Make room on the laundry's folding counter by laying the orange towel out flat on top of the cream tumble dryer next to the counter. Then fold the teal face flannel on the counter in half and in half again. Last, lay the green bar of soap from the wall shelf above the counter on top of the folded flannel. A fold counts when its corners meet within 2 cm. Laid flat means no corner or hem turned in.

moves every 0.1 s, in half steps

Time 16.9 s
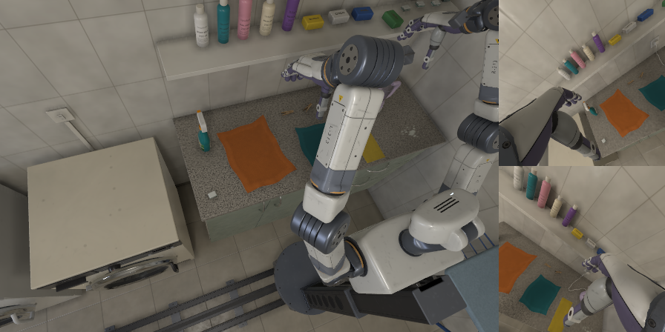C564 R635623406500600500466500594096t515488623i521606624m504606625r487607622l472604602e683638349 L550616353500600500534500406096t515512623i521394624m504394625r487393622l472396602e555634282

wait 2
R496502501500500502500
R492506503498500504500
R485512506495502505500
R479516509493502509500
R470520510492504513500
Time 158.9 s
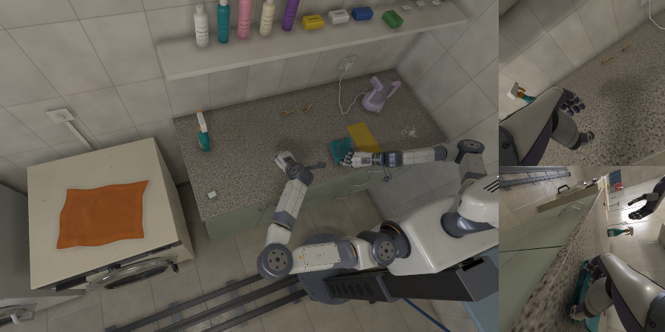C564 R664795404482581556404498472051t512499625i515586625m506544574r490540566l478539560e775736389 L570758375507599512534509406047t515485625i521422625m504422625r487422622l472420609e543707269

hold
Rt501496500
hold
hold
hold
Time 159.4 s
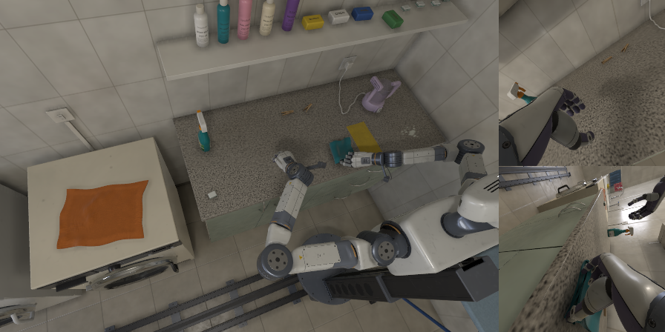C564 R664795404482581556404498472056t512493624i515586625m506544574r490540566l478539560e775736389 L570758375507599512534509406047t515485625i521422625m504422625r487422622l472420609e543707269

hold
R503490490
R508476483
R510462487492502501500
R510456499482506500500
R508454513474508497500
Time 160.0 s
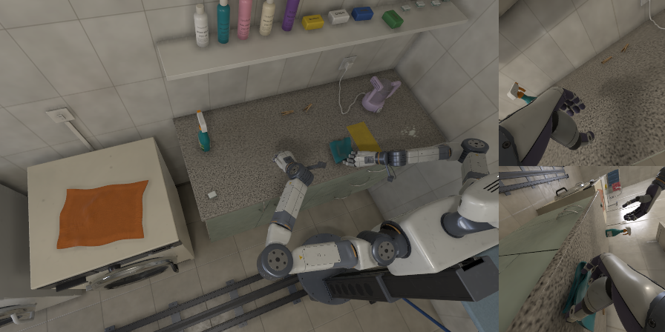C564 R665789402483584552404497474057t513493624i515586625m506544574r490540566l478539560e777732389 L570758375507599512534509406047t515485625i521422625m504422625r487422622l472420609e543707269

R507454523468508496500
R507456527466508496500
R507456527466508498500
R507464521474506499500
R506472517480506499500
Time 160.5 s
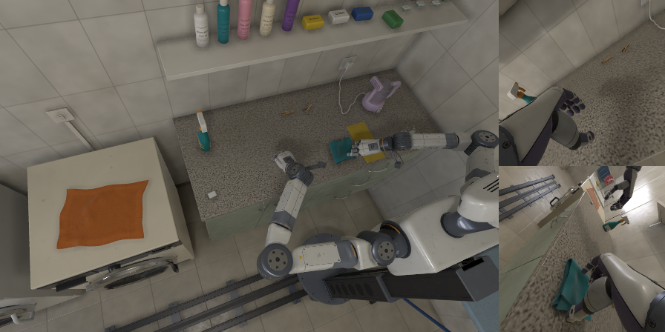C564 R667780407488594531402494481057t513493624i515586625m506544574r490540566l478539560e777721392 L570758375507599512534509406047t515485625i521422625m504422625r487422622l472420609e543707269

R503486508488504498500
hold
hold
hold
R498508498500494500500t502501500i500513500
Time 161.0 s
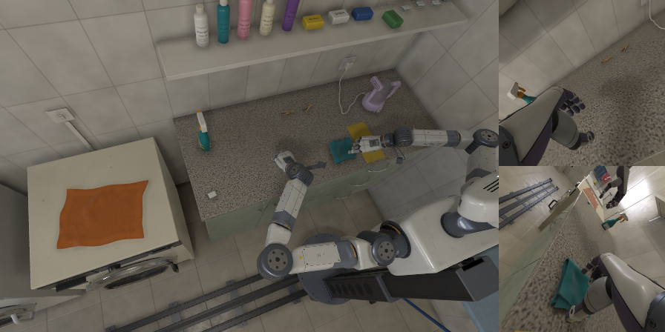C564 R668778408489596526402493483057t513493624i515586625m506544574r490540566l478539560e777720392 L570758375507599512534509406047t515485625i521422625m504422625r487422622l472420609e543707269

R498516500498488502500t502495499i500517500
R498524500496484501500e494502503
R498524502496484501500i500509498e489502505
R496524501498484502500
R496524501498484502500
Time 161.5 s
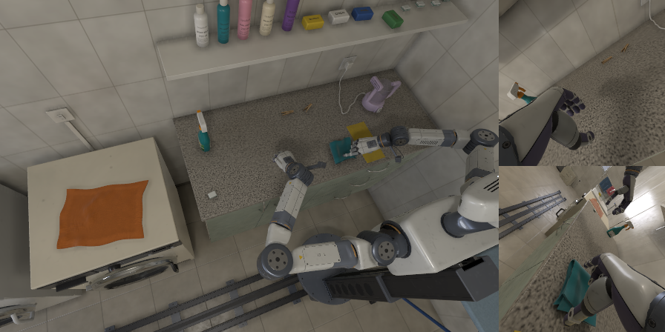C564 R667783408485596522405492471071t515488623i515605624m506544574r490540566l478539560e775720393 L570758375507599512534509406047t515485625i521422625m504422625r487422622l472420609e543706269

R496526499498486502500
R496526499498486502500
R498528500498490502500
R500528502
R500528500
